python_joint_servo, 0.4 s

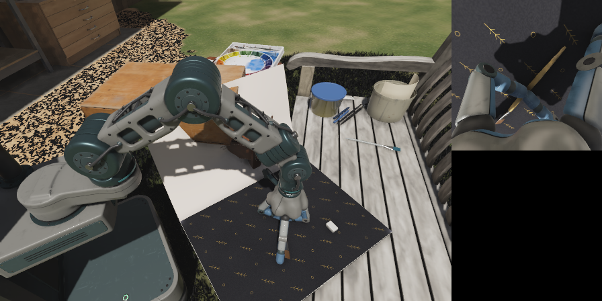R joints 20 9 53 89 0 38 13, 597 -270 7, 0 0 -100, 74 -67 0, 0, tips 0 -12 125, 130 0 132, 0 3 126, -127 0 135. Torso joints 251. Camera 290 -564 705, 30 66 -69, 88 -47 -6
arm.servo_j([0.357, 0.149, 0.926, 1.551, 0.001, 0.665, 0.227])
arm.gripper.move(0.000)
arm.move_thumb(0.000, -0.012, 0.125)
arm.move_index(0.130, 0.000, 0.132)
arm.move_middle(0.000, 0.003, 0.126)
arm.move_ring(-0.127, 0.000, 0.135)
torso.move(0.251)

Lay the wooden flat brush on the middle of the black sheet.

arm.servo_j([0.358, 0.151, 0.883, 1.561, -0.002, 0.697, 0.225])
arm.gripper.move(0.029)
arm.move_thumb(0.000, -0.023, 0.128)
arm.move_index(0.124, 0.000, 0.138)
arm.move_middle(0.000, 0.024, 0.128)
arm.move_ring(-0.124, 0.000, 0.138)
